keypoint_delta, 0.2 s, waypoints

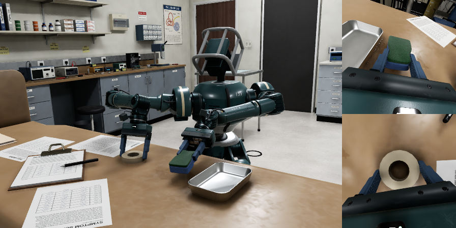R -161 402 1095, -15 91 -40, -92 1 38, 89. L 42 357 952, -46 38 -80, -86 1 50, 48. Camera 421, -1 22 98, 100 4 0

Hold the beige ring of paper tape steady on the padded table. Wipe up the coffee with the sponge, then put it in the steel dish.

R500500500495500502506500498 L518465489500498500490498502
